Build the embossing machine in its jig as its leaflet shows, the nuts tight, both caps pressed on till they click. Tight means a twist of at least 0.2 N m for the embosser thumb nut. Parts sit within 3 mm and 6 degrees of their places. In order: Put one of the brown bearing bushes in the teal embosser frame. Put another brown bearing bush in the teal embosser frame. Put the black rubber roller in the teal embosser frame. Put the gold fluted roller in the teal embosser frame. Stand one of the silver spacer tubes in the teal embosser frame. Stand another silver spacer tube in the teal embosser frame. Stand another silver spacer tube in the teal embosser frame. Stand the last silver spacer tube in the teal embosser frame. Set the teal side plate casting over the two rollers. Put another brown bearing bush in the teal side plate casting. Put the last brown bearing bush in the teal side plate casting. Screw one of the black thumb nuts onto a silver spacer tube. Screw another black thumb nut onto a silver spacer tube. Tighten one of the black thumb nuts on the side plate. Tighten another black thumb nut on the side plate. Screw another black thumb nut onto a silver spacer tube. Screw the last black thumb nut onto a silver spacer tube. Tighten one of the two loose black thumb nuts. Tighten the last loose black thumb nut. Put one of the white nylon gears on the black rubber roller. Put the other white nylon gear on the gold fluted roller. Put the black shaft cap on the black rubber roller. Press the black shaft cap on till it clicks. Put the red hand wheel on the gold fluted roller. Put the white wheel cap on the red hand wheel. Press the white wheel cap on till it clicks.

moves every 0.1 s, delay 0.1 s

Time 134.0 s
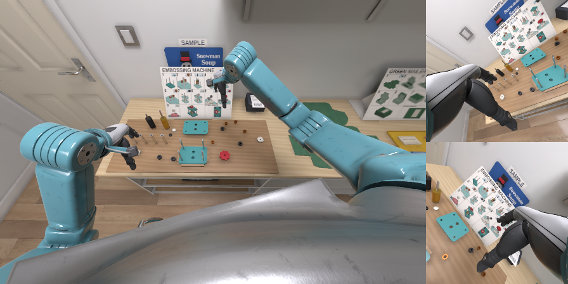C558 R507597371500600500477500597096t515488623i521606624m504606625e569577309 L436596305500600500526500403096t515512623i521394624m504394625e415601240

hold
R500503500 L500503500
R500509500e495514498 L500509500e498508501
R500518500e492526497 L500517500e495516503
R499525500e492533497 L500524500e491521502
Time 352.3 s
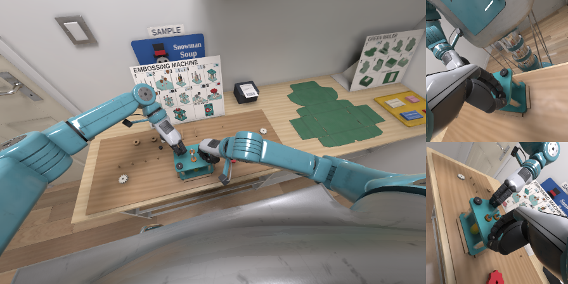C558 R496619309497600504439495579018t515531624i524563625m507563625e578599278 L463620319504600496438506578017t516469624i523437625m506436624e417559285

R500500500500556499500m499496498 L503499499500556501500
R499500501500552499500t502512497 L502499499500552501500i499506498e541490513
R500500500500539499500t502511497i499496499m500497499e449510472 L502499499499539502500
R500500500500520499500m500498500 L502499499499520502500
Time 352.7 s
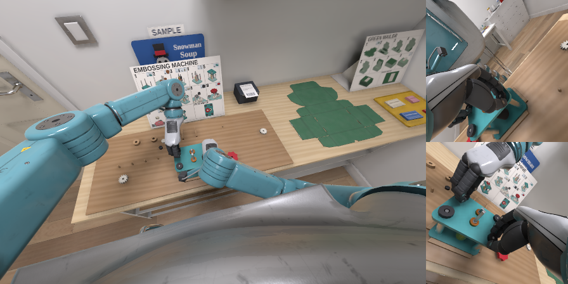C558 R495619309500600505511495599018t515530625i524563625m506563624e555606266 L464620319500600495508505600017t516470624i524437625m506436624e433555290

Ri499497499 L502499498500506501500
Rm500498499 Lt498484495
R501501500500500499500t501510497
hold
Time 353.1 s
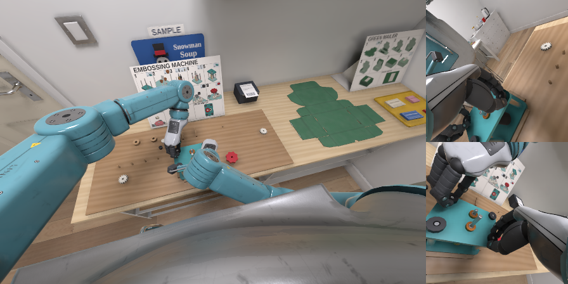C558 R495619308501600505521495598018t516530624i524563625m506563625e553606264 L464620319499600495518505598017t516469624i524437625m506436624e434555290

hold
Rt501512497i499495498m500497499
Rt501514496
Rt501515496i499494498m500496499
Rt502516495
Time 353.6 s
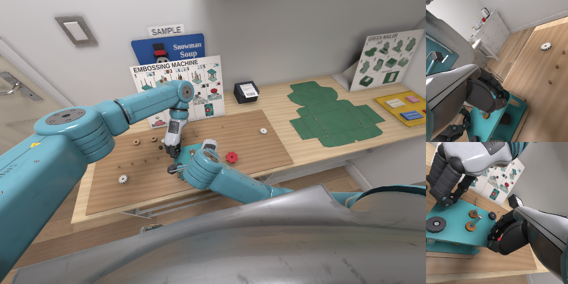C558 R496619308501600505521495598018t515530624i524563625m506563624e553606264 L464620319499600495518505598017t516469624i524437625m506436624e434555290

Rm500496498
hold
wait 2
R500500500500500500500i498493498 L500500500500500500500
hold
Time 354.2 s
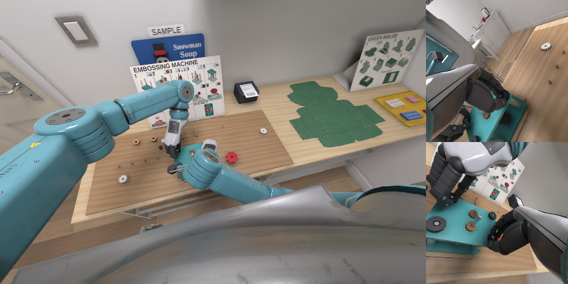C558 R496619308501600505521495598018t516530624i524563625m506563624e553606264 L464620319499600495518505598017t515469624i524437625m506436624e434555290

hold
R501500500
hold
R500500500500500500500 L500500500
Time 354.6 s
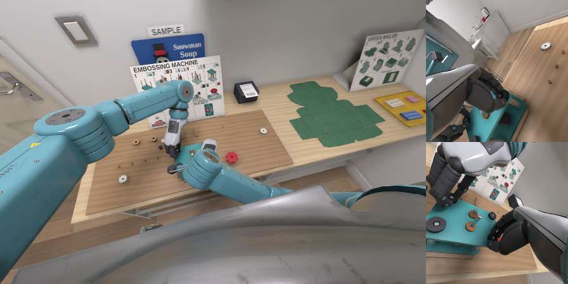C558 R495619308500600505521495598018t516530624i523564625m506563624e553606264 L464620319499600495518505598017t515469624i524437625m506436624e434555290

hold
hold
hold
R500500500500499499500t500510497i499495498m500497499 L501500499t500490497i499504499m500504499
R501500501499495499500t500502500i500499500m500499500 L502499498500496500500t500498500i500501500m500501500
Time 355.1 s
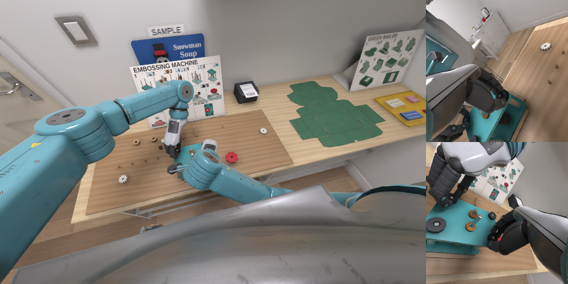C558 R495619308500600506521495598018t516530624i523564625m506563624e553606264 L464620319499600495518505598018t514469624i524437625m506436624e434555290

R501498501499476499500t500499500i500501500m500501500 L501497498500477500500t500501500i500499500m500499500e485497499
R501495501500456499500t500499500i500502500m500502500 L501495498500456500500t500501500i500498500m500498500
R501495500500444499500t500499500i500502500m500503500 L500495499500445500500t500500499i500498500m500497500e455502490
R501496500500441500500t499499499i500503500m500503500 L499496499499442500500t500501499i500497500m500497500e447508482
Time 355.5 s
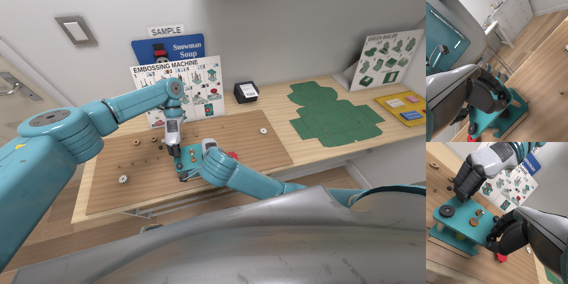C558 R495618309499600505471495595023t516527625i523565625m506565624e567604270 L464618319501600496468504595023t514473624i524435625m507434625e422555288

R500498499499441500500t500497499i500503500m500503500 L498497499499441499500t501502499i500497500m500497500
R500498499499441500500t499496500i500503500m500503500 L499498500500441499500
R500499500499441501500i500503500m500503500 L499499500500442499500t501503500i500498500
R501500500499442501500m500502501 L499500500500442499500t500502501i500498501
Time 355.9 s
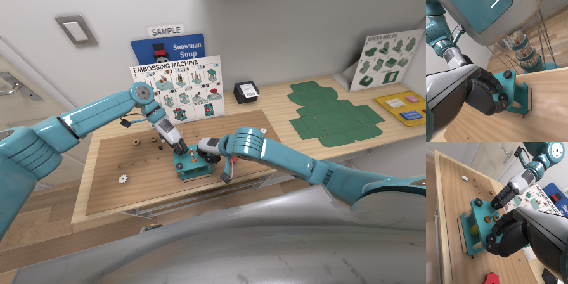C558 R495617309497600503409496542030t515524624i523569625m506569624e587592285 L463618318504600497409504541028t515475623i524432625m507431625e400559277

R501501501499446501500m500502501 L499502499500445499500t500502501m500499501e459499466
R500501501499450501500 L499503499500449499500i500499500
R500503501498452501500i501500500 L500503499501452499500
R500504500499453500500 L501504499501455499500i500499500e486515474
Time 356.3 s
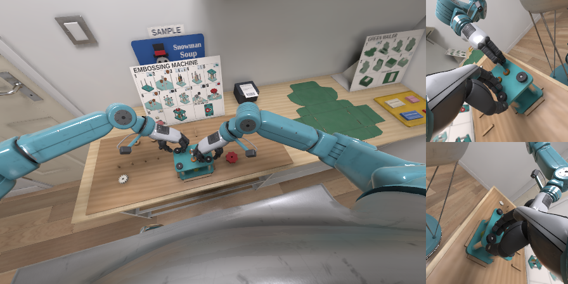C558 R495618309495600499404495471032t515523624i523570625m506570625e587581298 L463619318504600501405504468031t514477624i524431625m507430626e387558265

R499504500499457500500 L502503499501459499500i500499500e496533473
R499502500499473500500 L500502500501472499500
hold
R501500500500498500500
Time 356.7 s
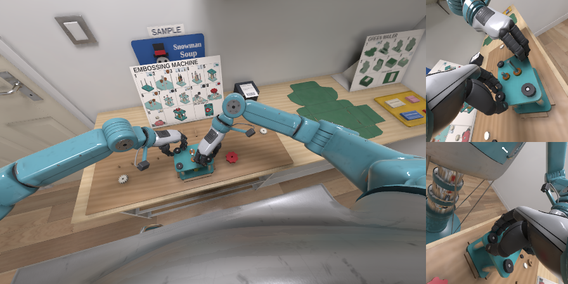C558 R495619309496600497423495436032t515523624i524570625m506570625e579579303 L464619318505600503425506434032t514477624i524430625m507430626e386567258

hold
hold
R500500500500501500500t500506500i500496501m500494500 Lt501494500i500506500m500506500
Rt500512500i500490501m500489500 Lt501488500i500511500m500512500
R500500500500501500500t500512500i500489500m500488500 L500500500500501500500t500488500i500512500m500512500
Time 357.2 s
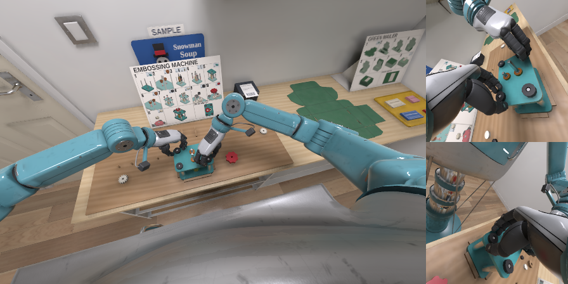C558 R495619309496600497423495436027t515526625i524568626m506567626e579579303 L464620318505600503425506434026t515474624i524433626m507433626e386567258

Rt500504499i499498499m500498499 Lt500496499i500501500m500502499
R500500500500501500500t502517494i498495497m500493496 Lt502483493i499504497m499507494
Rt503525489i498491495m499489493 Lt503470486i497511494m499514491
R500500500500501500500t503525490i498490496 L500499500500501500500t502475490i498509496m499512494
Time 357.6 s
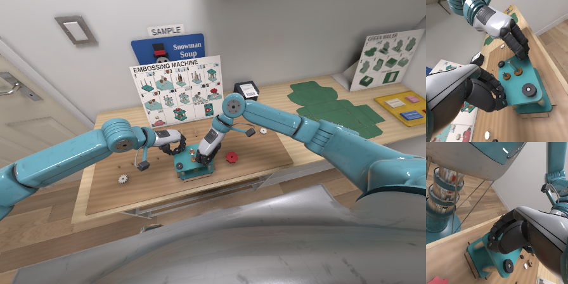C558 R495619309496600497423495437018t515531624i524563625m506564625e579579303 L463620318504600503424505435017t516469624i524438625m506436625e386567258

R499500499500504500500t503526490i498487496m499486494 L501499501500504500500t502476491i498511497m499513495
R499499499500518500500 L501499500500519500500t502476491
R500499499500534500500t502527489i498487496m500486494 L500499500500535500500t502474490i498512496m500514494
R500499499500541500500t503533485i498485495m500484493 L500499501500540500500t503469487i498514495m500516493
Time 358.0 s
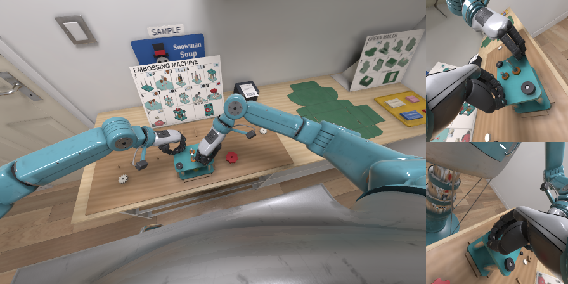C558 R495619309496600498413495451016t516531624i524562625m505563625e584580300 L463620318504600502414505449016t516469624i523438625m505436625e386564261

R500499500500536501500t504536483i497483494m500482492 L501499501500536500500t504466484i498516494m500518492
R500499500500530501500t504536483 L501499500500530499500t503465484
R500499500500527500500t504534484i497484494m499483492 L501499500500528499500
R500500500500527500500t503528489i498487496m499486494e503514482 L502499500500527500500
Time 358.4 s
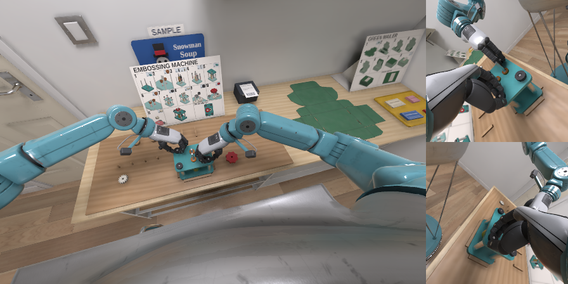C558 R495619309495600500400495498016t515532624i524562625m506563625e590583293 L463620318506600500400506495015t516469624i524439625m505437625e392563268

R500500500500527500500t502526490i498488496m499487494 L502499500500527500500
R500499500500527500500t503529488i497487495m500485493 L502499500500527500500
R500500501500527500500t505533485i497485494m500483492 L502499499500528500500
R500500501501527500500t507536483i497484494m500481491 L502499499500528501500e523493520
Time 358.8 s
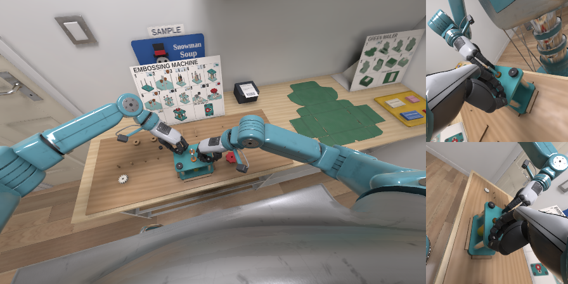C558 R495619308496600501406495535016t512532624i524562625m506563625e589590286 L463620318506600498406506533015t518469624i525439625m505438625e400563275

R501500501501527500500 L501499499499527501500
R501500501500525500500t509536483 L501499499499525501500t498464483m500514493
R500500500500500500500t511536483m497480490 L500500500500500500500
hold
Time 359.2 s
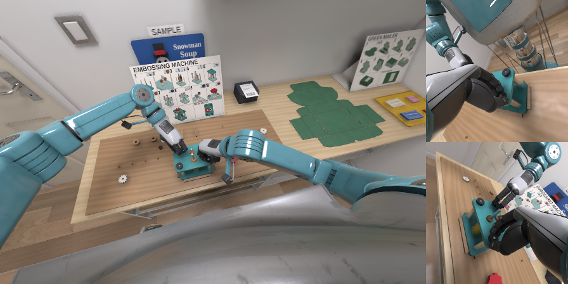C558 R495619308496600503423495564015t509532623i525560625m508564626e585595281 L463619319504600496422506562015t521469624i524439625m505439624e407561280

Lt495465483
hold
hold
R500500501500502500500t512536482 L501500499500502500500t495466483
